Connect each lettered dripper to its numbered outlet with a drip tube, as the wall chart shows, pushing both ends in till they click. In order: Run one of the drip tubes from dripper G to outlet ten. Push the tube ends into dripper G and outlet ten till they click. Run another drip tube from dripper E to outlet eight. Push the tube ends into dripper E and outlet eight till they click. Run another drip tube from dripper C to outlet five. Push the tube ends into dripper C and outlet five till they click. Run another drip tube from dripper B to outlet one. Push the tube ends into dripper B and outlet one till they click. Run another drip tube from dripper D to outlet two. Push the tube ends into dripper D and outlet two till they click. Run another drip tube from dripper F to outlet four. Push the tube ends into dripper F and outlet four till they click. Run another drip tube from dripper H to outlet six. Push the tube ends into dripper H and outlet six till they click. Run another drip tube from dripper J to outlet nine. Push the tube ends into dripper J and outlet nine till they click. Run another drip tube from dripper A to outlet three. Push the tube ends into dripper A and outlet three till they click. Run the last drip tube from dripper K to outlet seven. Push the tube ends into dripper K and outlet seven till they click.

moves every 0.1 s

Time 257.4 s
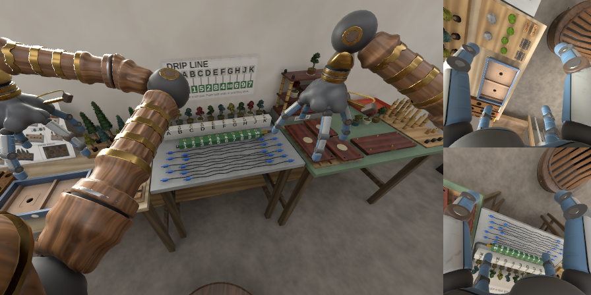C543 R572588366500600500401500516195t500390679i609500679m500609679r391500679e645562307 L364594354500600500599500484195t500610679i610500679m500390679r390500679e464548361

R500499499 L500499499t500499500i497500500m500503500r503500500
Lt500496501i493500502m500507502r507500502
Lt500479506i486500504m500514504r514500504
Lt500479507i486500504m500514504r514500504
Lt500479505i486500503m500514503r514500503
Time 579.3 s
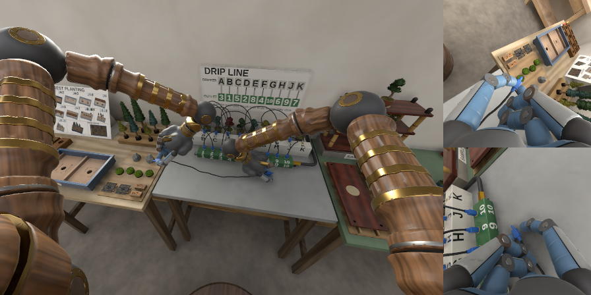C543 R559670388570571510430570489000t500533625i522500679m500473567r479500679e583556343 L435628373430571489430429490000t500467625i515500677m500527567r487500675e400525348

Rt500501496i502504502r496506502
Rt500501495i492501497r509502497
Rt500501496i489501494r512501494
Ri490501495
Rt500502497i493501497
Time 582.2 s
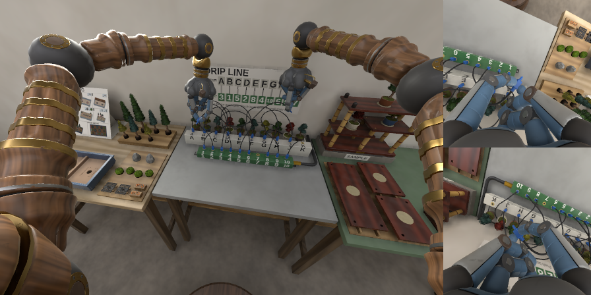C543 R580600432503600497417504556000t500533625i515502675m500473567r486502675e604534332 L475608421491598484446481418000t500467625i515501677m500527567r487500675e411529353

R536493528513522516500e521513494 L551498533506476498500
R543500515514521515500 L564500517503477500500
R545503504515520513500 L568501503502478500500e557512511
R542507494515515511500 L567506492504484500500e547508505
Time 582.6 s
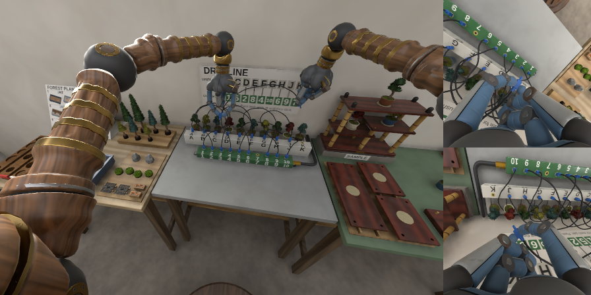C543 R596600438485597518440476576000t500533625i515502675m500473567r486502675e619536323 L502608428497599484476484404000t500467625i515501677m500527567r487500675e432534359

R539512487514508510500 L564512486507491499500e538507504
R534520483513504510500 L556520482513496498500e517501500
R529526480512501509500 L548526479519499496500e502494499
R525530477511500508500 L544530476523500495500e496489496
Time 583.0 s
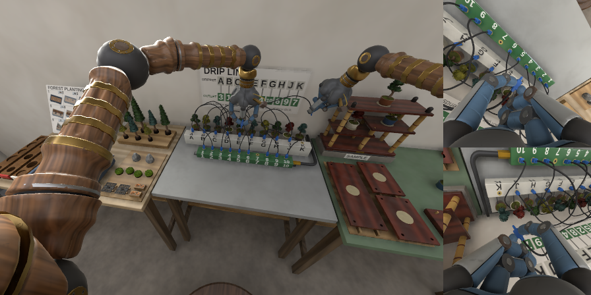C543 R610609432474590536448455573000t500533625i515502675m500473567r486502675e643543305 L526618421500600505481505402000t500467625i515501677m500527567r487500675e440533359

R524534473511500508500 L543534472525501494500e502488496
R522538471512500509500 L540538470525501494500e510489496
R518538473512500509500 L531537472524501494500e515492497
R513536476511500508500 L523536476523501494500e519497498
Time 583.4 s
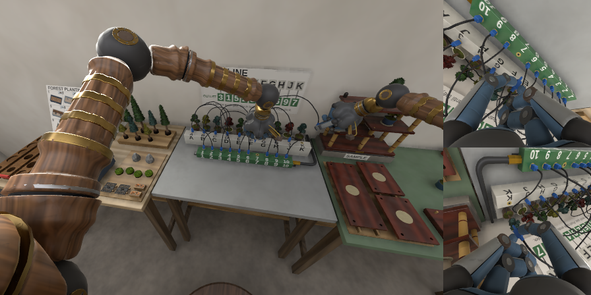C543 R619625422464578551455438564000t500533625i515502675m500473567r486502675e659559285 L542633412506591540482541410000t500467625i515501677m500527567r487500675e444527358

R507533482509500507500 L514534481522501494500
R502529488507500506500e508539481 L506532487522501495500e510505502
R499528493506500504500e503534488 L502530491522501495500e516523507
R494527502504500502500e497528501 L503528496517501496500e511536511
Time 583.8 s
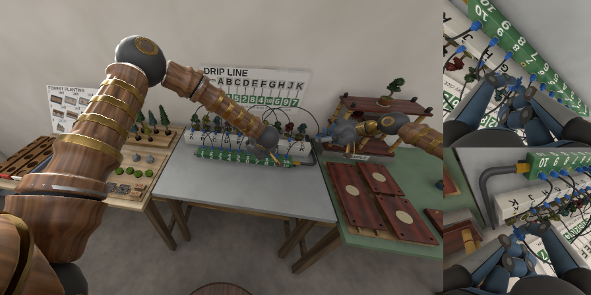C543 R620638418458570559460428557000t500533625i515502675m500473567r486502675e664575274 L546646409513574566485567427000t500467625i515501677m500527567r487500675e451531359

R488526512e492522516 L503526502510501497500e503541512
R485519518e489514524 L501520508e500533509
R485511519e488510525 L499513509502500499500
R487505515e489507522 L500507507
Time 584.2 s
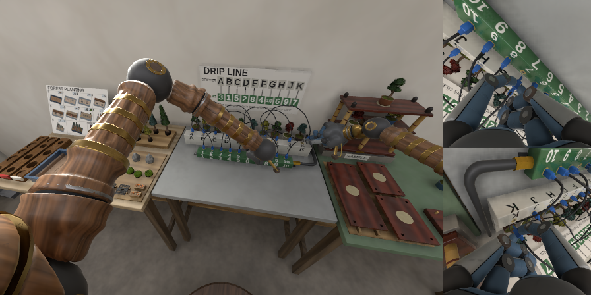C543 R614646426458569558460428556000t500533625i515502675m500473567r486502675e661581280 L547654412514570570487572432000t500467625i515501677m500527567r487500675e452543362

R489503511e491505517 L500505505
R494501506e494503511
Re496504507
hold
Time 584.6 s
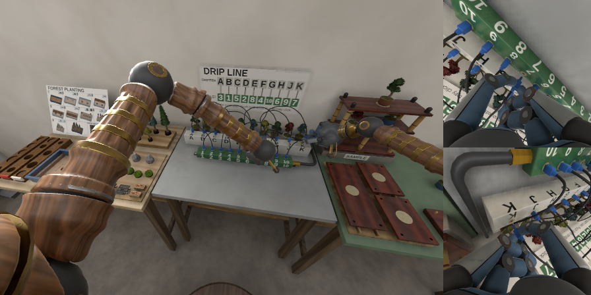C543 R612647428458569559460428556000t500533625i515502675m500473567r486502675e659582284 L547655413514569571487572432000t500467625i515501677m500527567r487500675e452545362

R499499499
hold
hold
R498498499
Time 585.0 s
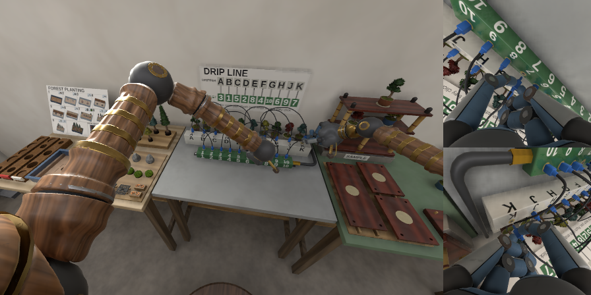C543 R612647428458569559460428556000t500533625i515502675m500473567r486502675e659582284 L547656413514569571487572432000t500467625i515501677m500527567r487500675e452545362

R497498499 L498499499
hold
hold
hold
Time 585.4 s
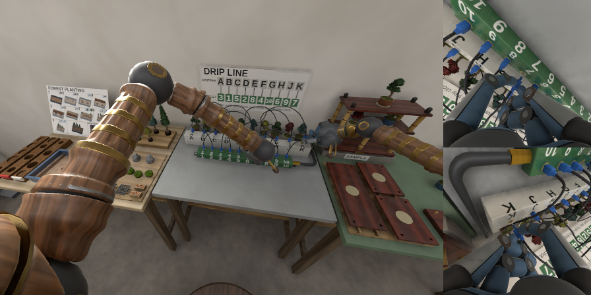C543 R612647428458569559460428556000t500533625i515502675m500473567r486502675e659582285 L547656413514569571487572432000t500467625i515501677m500527567r487500675e452545362

hold
hold
hold
hold
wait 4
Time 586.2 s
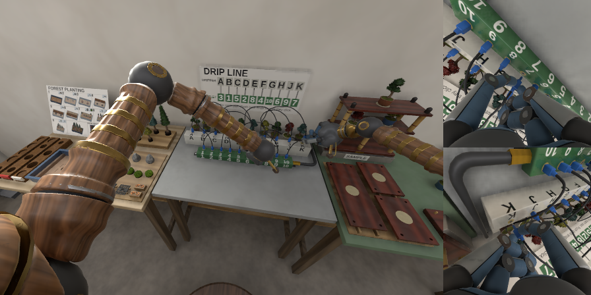C543 R612647428458569559460428556000t500533625i515502675m500473567r486502675e659582285 L547656413514569571487572432000t500467625i515501677m500527567r487500675e452545362

hold
hold
R498503500500500501500 L500502500500500498500
R497508501500500502500 L500505500500500495500
R498508501 L499506500
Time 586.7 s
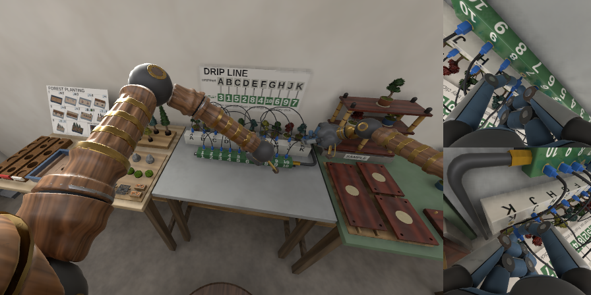C543 R612649429457569559461427557000t500533625i515502675m500473567r486502675e658585285 L547657414516569570489572432000t500467625i515501677m500527567r487500675e451547363

R499504500 L498504500
R499502499e498502504 L499503499
R499503499e497503506 L499503499
Re497503505 L499502499
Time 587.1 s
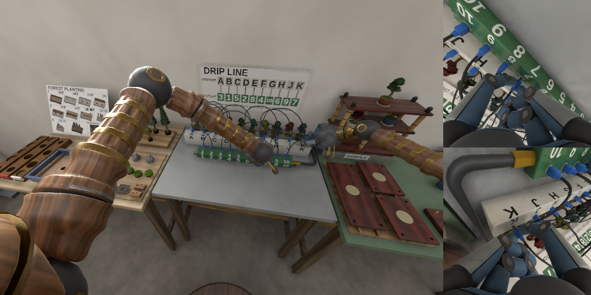C543 R612650429457568559461427556000t500533625i515502675m500473567r486503675e658585285 L547658414517569571490572432000t500467625i515500677m500527567r487499675e450548363

hold
hold
R499500499
hold
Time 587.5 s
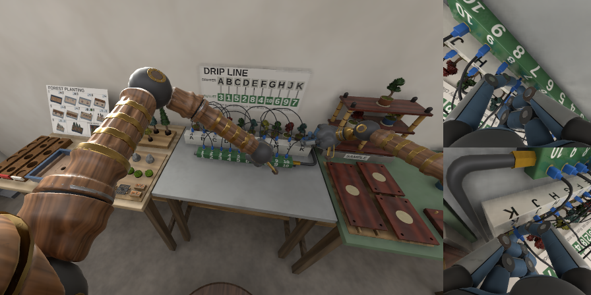C543 R612651429457568559461427556000t500533625i515502675m500473567r486503675e658585286 L547659414517569571490573432000t500467625i515500676m500527567r487499675e450548363

hold
R499500499499500501500 L498500499500500499500
R499501499498500502500 L498501499500500498500
R499502499 L498502499
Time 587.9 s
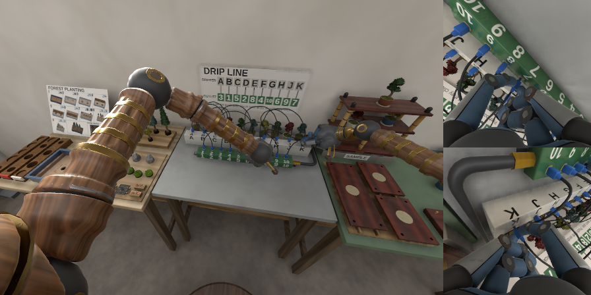C543 R612651429456569558463427558000t500533625i515503675m500473567r486503675e658586286 L547659414518568571491573432000t500467625i515500676m500527567r487499675e449549364

R499503500 L499503499
R499504500 L499504499
L499504499
hold
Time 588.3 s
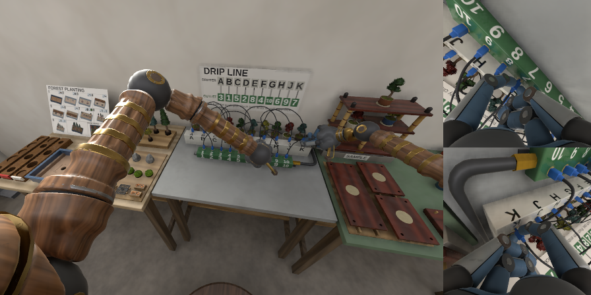C543 R612653429455569557463427558000t500533625i515502675m500473567r486503675e657587286 L547660413518568571491573432000t500467625i515499676m500527567r487498675e449550364

R499498499 L499499500
hold
R499498499
hold
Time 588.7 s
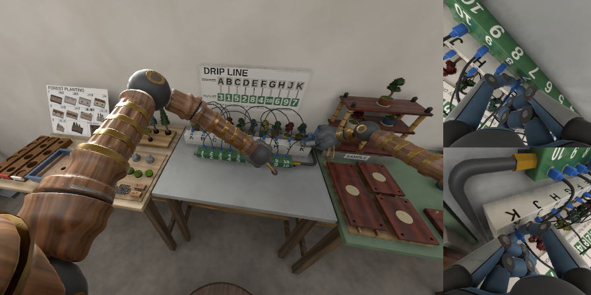C543 R612652429455569557463427558000t500533625i515502675m500473567r486503675e657587286 L547660413518568571491573432000t500467625i515499676m500527567r487498675e449550364

hold
Lt500499496i506500500r494500500
hold
Lt500499495i506500500
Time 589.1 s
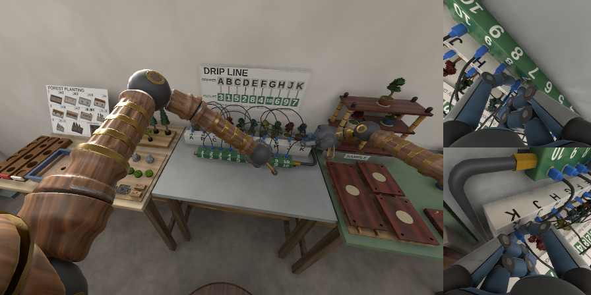C543 R612652429455569557463427558000t500533625i515502675m500473567r486503675e657587286 L547660413518569570491573432000t500467624i519499676m500527567r483498675e449550363

Lt500499496i506500500r494500500
Lt500498497i504500501r493501502
Lt500498497i502501502r496501503
Li499501502r499502502
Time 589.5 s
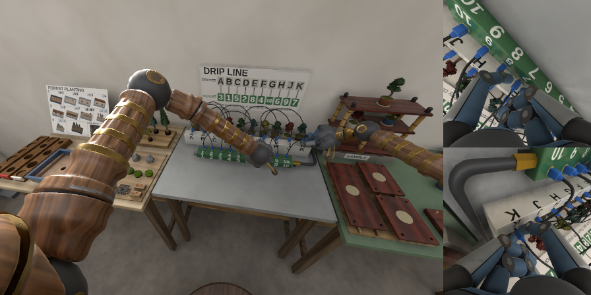C543 R612652429455569557463427558000t500533625i515502675m500473567r486503675e657586286 L547660413518568571491573432000t500467626i524500678m500527567r479499677e449550364

Li499500501r500502502
Lr499502502
Lt500499496
Lt500499495r497500502
Lt500499496r495498502
Rt500501496i506500500r494500500 Lr494497501
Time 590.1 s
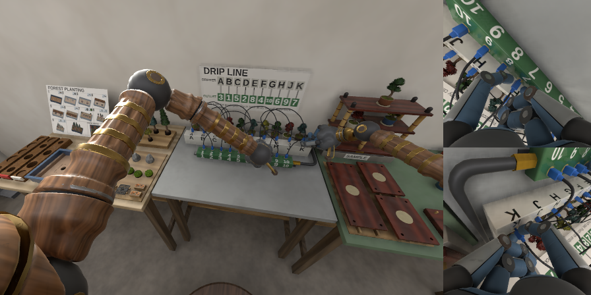C543 R612652429455569557463427558000t500533625i515502675m500473567r486503675e657587286 L547660413518569571491573432000t500467625i523500678m500527567r478501679e449550363

Lt500498497r494496501
Ri506500500r494500500 Lr494495500
Rt500501497i506499501r494499500
Ri504499502r495498502
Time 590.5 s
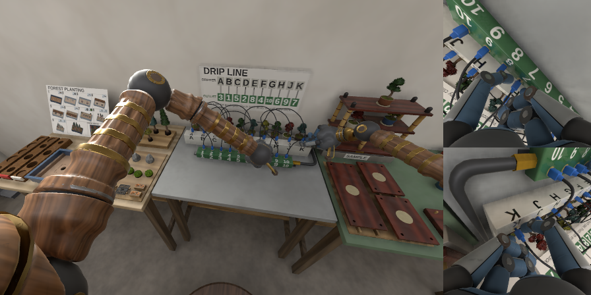C543 R612652429455569557463427558000t500533625i522501676m500474567r478502675e657586286 L547660413518569570491573432000t500467625i523500678m500527567r476498677e449550364

Ri501499502r498498503 Lr496497502
Rt500502496i498499501r502498501 Lt500499496r500499502
Ri498499501r502499501 Lt500499495r503500501
Rt500501496i499500502r500499502 Lt500499496r505502500
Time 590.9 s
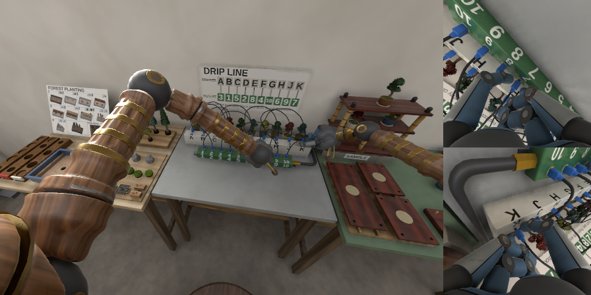C543 R612652429455569557463427558000t500533625i522500678m500473567r478500677e657586286 L547660413518569571491573432000t500467624i523500678m500527567r478498678e449550364

Lr503503500
Rt500501496r500500501 Lt500498497r501503501
Lr498501501
Rt500502497 Lr498499500
Li499500501r498499500
hold
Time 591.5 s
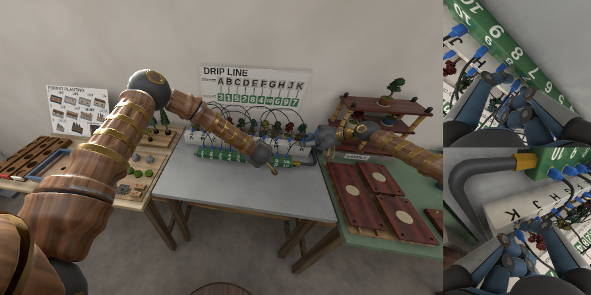C543 R612652429455569557463427558000t500533626i522500679m500474567r478500679e657586286 L547660413518568571491573432000t500467625i523500679m500527567r479501678e449550363

R497492500500500498500 L500494500499500502500t500499496r498499501e507493498
R496481502500499496500 L501484503499500505500t500499495r497498501e509487497
R496478502500499495500t500501496 L502482503499500506500t500499496e507492498
R497487500t500501495 L500490501r500500501e503500500
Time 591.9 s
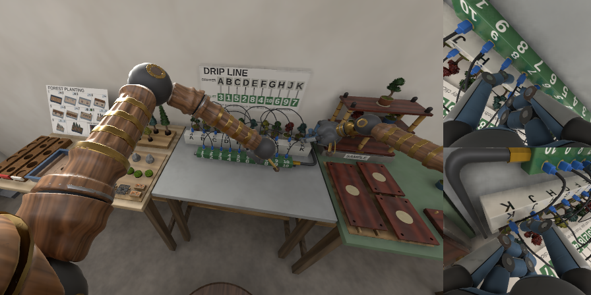C543 R611646430459571557458429557000t500533625i522500679m500473567r478500679e658580287 L548655414514571569486571431000t500467625i522500679m500527567r476499679e451546363

Rt500501496 Lt500498497r501501500
L499499500500500500500
Rt500502497 L500499499
hold
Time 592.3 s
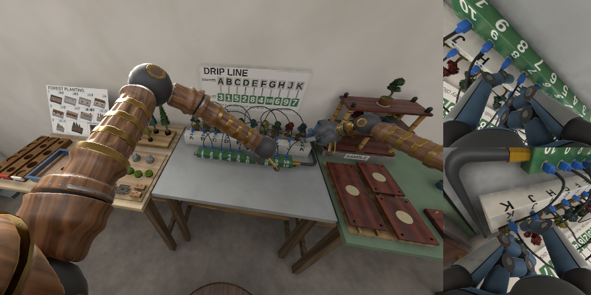C543 R611646430459571557459430558000t500533625i522500679m500474567r478500679e658580287 L548655414514571569486571431000t500467625i522500679m500527567r477500679e451546363

hold
R499498499t500501496 Lt500499496
L499499499t500499495
Rt500501496 Lt500499496
Rt500501495
Rt500501496 Lt500498497
Li494500500r506500500
Rt500502497
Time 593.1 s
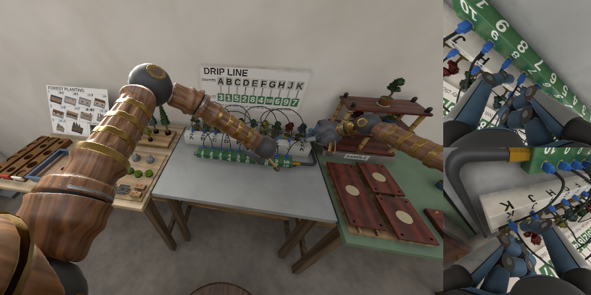C543 R611646430459571557459430558000t500533625i522500679m500474567r478500679e658580287 L548655414514571569486571431000t500467626i521500679m500527567r478500679e451546363

L499499499i493500499r506500499
Li491500497r508500497
Lt500499496i491500496r509500497
Lt500499495i491500496r509500497
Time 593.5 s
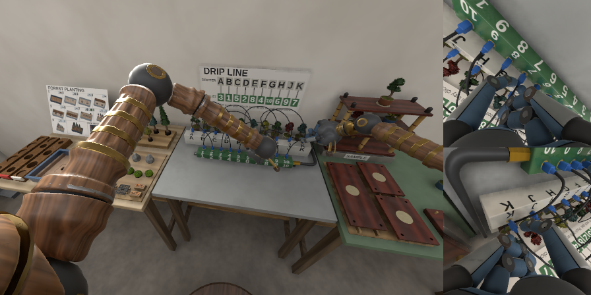C543 R611646430459571557459430558000t500533625i522500679m500473567r478500679e658580287 L548655414514571569486571431000t500467625i511500677m500527567r487500678e451546363

Rt500501496 Lt500499496i491500495r509500496
Rt500501495 Li490501495r510500495
Rt500501496 Lt500498497i489501494
Li489501493
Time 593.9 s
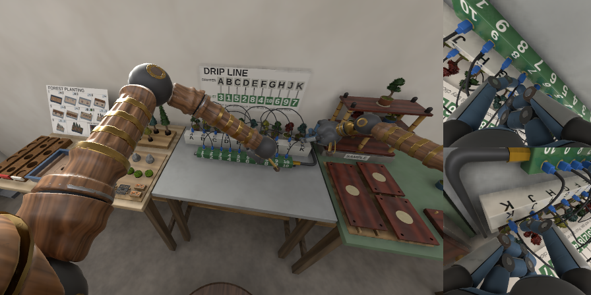C543 R611646430459571557459430558000t500533625i522500679m500474567r478500679e658580287 L548655414514571569486571431000t500467625i510500677m500527567r488500678e451546363

Rt500502497 Lt500499496i488502493
hold
Lt500499495
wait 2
Rt500501496
Rt500501495
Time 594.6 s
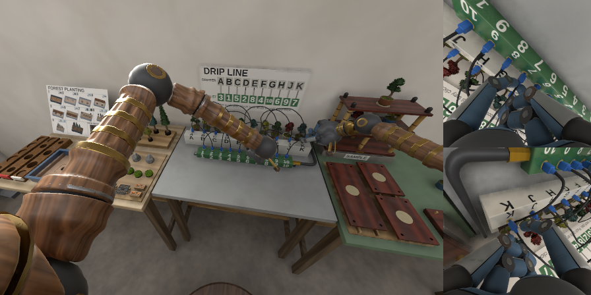C543 R611646430459571557459430558000t500533624i522500679m500474567r478500679e658580287 L548655414514571569486571431000t500467624i510500677m500527567r488500678e451546363

Rt500501496
hold
Rt500502497
hold
Ri494500500r506500500
hold
Ri493500499r506500499
